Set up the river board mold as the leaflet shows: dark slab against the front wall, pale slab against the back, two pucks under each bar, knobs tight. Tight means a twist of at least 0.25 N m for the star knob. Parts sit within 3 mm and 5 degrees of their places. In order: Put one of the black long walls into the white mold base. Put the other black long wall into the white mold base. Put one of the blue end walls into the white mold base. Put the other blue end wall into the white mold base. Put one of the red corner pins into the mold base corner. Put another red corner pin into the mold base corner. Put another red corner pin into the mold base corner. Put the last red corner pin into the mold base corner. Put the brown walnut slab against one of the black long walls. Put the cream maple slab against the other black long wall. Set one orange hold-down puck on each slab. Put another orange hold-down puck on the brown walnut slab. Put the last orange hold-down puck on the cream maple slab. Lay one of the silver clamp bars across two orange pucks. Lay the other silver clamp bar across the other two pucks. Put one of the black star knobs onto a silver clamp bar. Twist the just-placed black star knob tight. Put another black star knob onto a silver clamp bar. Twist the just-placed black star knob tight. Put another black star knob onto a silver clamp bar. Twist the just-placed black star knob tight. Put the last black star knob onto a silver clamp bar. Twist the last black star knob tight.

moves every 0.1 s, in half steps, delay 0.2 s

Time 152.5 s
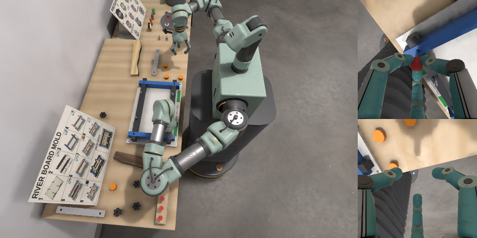C564 R499706471499600499576501565056t500464646i531518647m469518646e545663522 L484718337501600496400501506013t500514645i513492646m487493646e480664270

L501512498
L502512496
L502512496
L504512497
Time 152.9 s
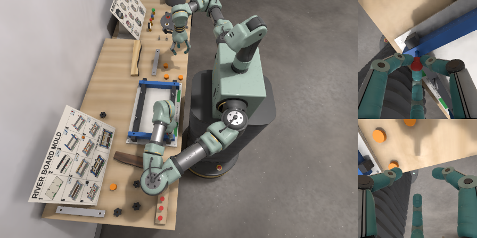C564 R499706471499600499576501565056t500464646i531518647m469518646e545663522 L484720338501600496400501506013t500514645i513492646m487493646e480666270

L503512499
L503512499
L503512499
L503512499t500480489i473516479m528514480
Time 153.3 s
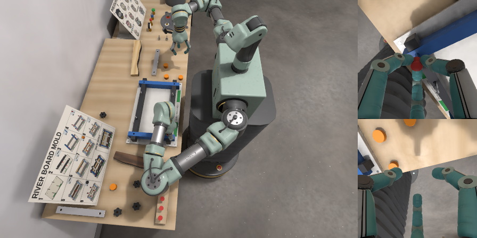C564 R499706471499600499576501565056t500464646i531518647m469518646e545663522 L484722337501600496400501506013t500514645i513492646m487493646e480668270

L502512501
L500512500
L501512498
L501512498
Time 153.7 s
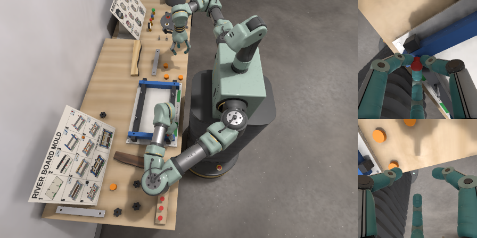C564 R499706471499600499576501565056t500464646i531518647m469518646e545663522 L484725338501600496400501506013t500514646i513492646m488492646e480669270

L503512499
L503510499
L501508498
L501506498
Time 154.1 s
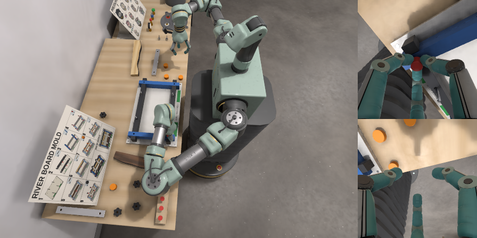C564 R499706471499600499576501565056t500464646i531518647m469518646e545663522 L484727338501600496400501506013t500514646i513492646m488492646e481671270

hold
Lt500477486i469517475m530516477
Lt500474483i466519471m533518473
Lt500472481i464520467m535520469
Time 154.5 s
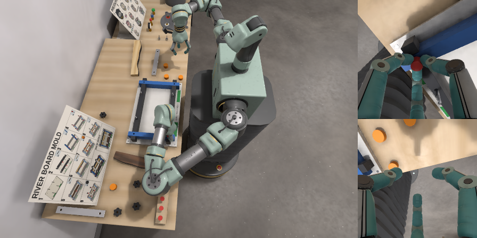C564 R499706471499600499576501565056t500464646i531518647m469518646e545663522 L484728338501600496400501506013t500514646i514492646m488492646e481671270

hold
hold
L501498498
hold
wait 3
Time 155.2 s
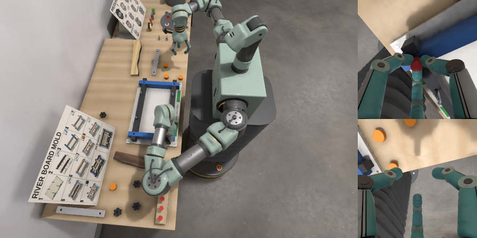C564 R499706471499600499576501565056t500464646i531518647m469518646e545663522 L484728338501600496400501506013t500513645i513492645m488493646e481671270

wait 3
Lt500480488i472516479m527515481
Lt500494497i491505496m509505496
Lt500501500i501500500m499500500
Lt500502500i501499500m498499500
Lt500503500i502498500m497498500
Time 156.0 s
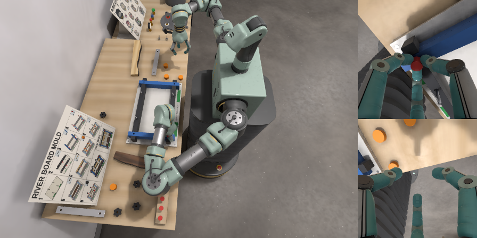C564 R499706471499600499576501565056t500464646i531518647m469518646e545663522 L484728338501600496400501506015t500515646i514492646m487492646e481671270

Lt500504500i503498500m496498500
Lt500506500i505497499m493496500
Lt500506501i504498500m492496501
Lt500506501m493496501
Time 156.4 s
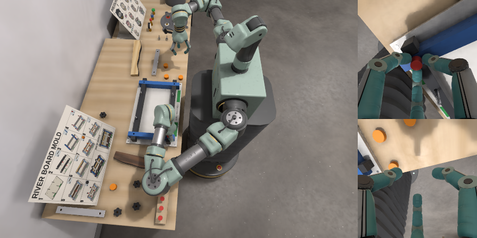C564 R499706471499600499576501565056t500464646i531518647m469518646e545663522 L484728338501600496400501506022t500519646i517490646m485491646e481671270

Lm494497502
Lt500504500
Lt500503500
Lt500501500
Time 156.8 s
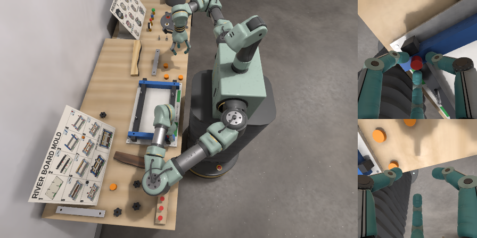C564 R499706471499600499576501565056t500464646i531518647m469518646e545663522 L484728338501600496400501506033t500524646i521488646m479488646e481671270

Lt500498500
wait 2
L503498499
L504492497
L504484497m497499502
L503468499
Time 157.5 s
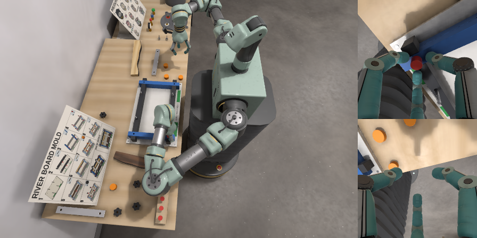C564 R499706471499600499576501565056t500464646i531518647m469518646e545663522 L484728338501600496400501506033t500524646i521488646m479488646e481671270

L501450498m502501499
L502436492501500498500m503502499
L503430481
L503442452
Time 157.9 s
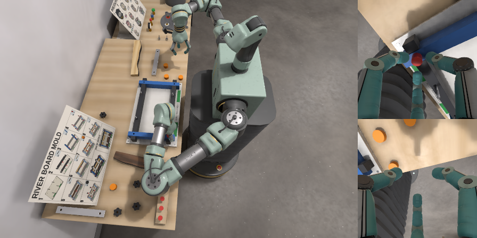C564 R499706471499600499576501565056t500464646i531518647m469518646e545663522 L484724338501600496400501506034t500524646i521488646m476487648e480669270

L502458424
L501480396502500501500
L498492384
L498498376502500501500
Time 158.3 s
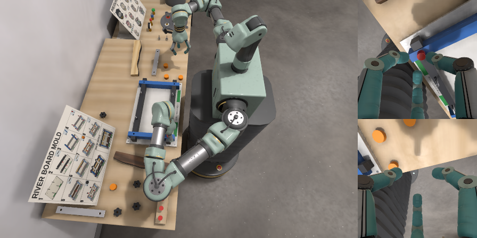C564 R499706471499600499576501565056t500464646i531518647m469518646e545663522 L484714332501600496400501506032t500524646i521488646m479488647e485662264

L495498373
L492498374502500501500
L491498373
L494498370
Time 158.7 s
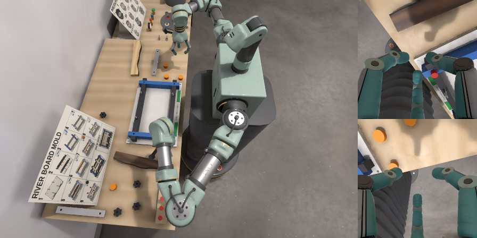C564 R499706471499600499576501565056t500464646i531518647m469518646e545663522 L483713312501600498400501506032t500524646i521488646m479488647e505660247

L498498368
L499498366
L498498368502500501500
L495498368
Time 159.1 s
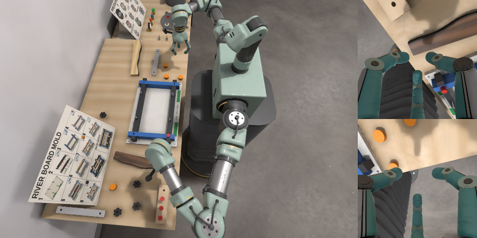C564 R499706471499600499576501565056t500464646i531518647m469518646e545663522 L482713291501600499400501506032t500524646i521488646m479488647e526659237

L492500374
L493514394
L496530418499500502500
L498550452
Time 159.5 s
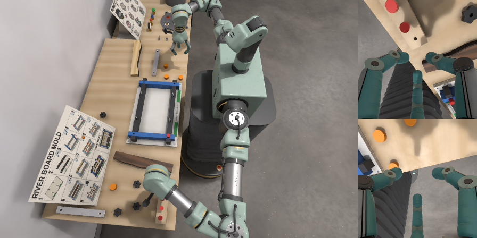C564 R499706471499600499576501565056t500464646i531518647m469518646e545664522 L481714269501600500400501506032t500524646i521488646m479488647e541659233

L501560478
L501560494
L502550501
L501536503
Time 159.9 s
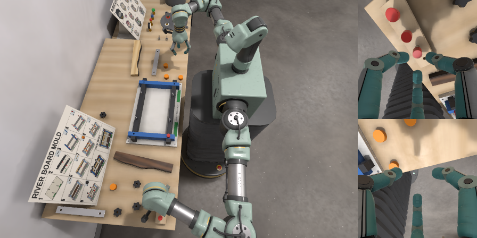C564 R499706471499600499576501565056t500464646i531518647m469518646e545664522 L480721258500600500400500506032t500524646i521488646m479488647e546660233

L501522503
L502510501
hold
hold
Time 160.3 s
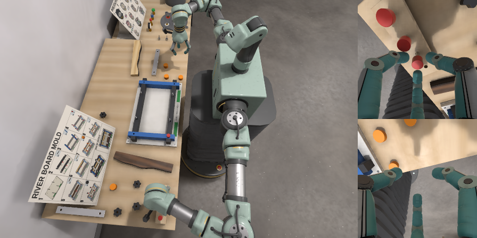C564 R499706471499600499576501565056t500464646i531518647m469518646e545664522 L480728258500600500400500506032t500524646i521488646m479488647e545660233

L502498501
hold
L502498501
Lt500496500i496502500m505502499
L501496498m505502499
Lt500496500i496502500m505502500
Lt500496500i496502500m504502500
